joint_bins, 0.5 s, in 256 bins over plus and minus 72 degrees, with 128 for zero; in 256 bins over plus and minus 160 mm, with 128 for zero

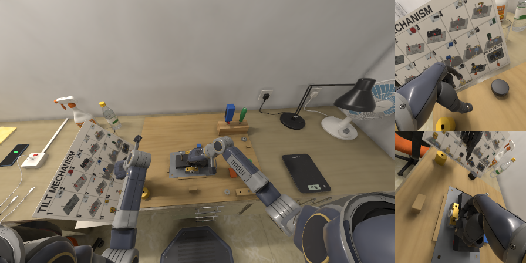R joints 33 26 -64 80 50 -67 -50, 448 -24 70, 0 -1 -100, 27 96 -1, 0, tips 17 34 107, 19 55 108, 6 44 67, -10 41 60, -21 40 54. L joints 6 5 -12 97 -38 -91 97, 441 299 104, 26 0 -97, 1 -100 0, 55, tips 16 1 124, 15 -95 126, 6 -43 74, -10 -40 66, -21 -39 60. Torso joints 672. Base. Head -4 50. Camera 110 -5 759, 64 -5 -77, -7 -100 0

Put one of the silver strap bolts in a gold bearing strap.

124 132 124 126 124 128 135 0 128 128 128 128 128 128 128 128 128 128 128 128 128 128 128 128 128 128 128 128 128 128 146 128 128 128 128 128 128 128 128 128 128 128 128 128 128 128 128 128 128 128 128 128
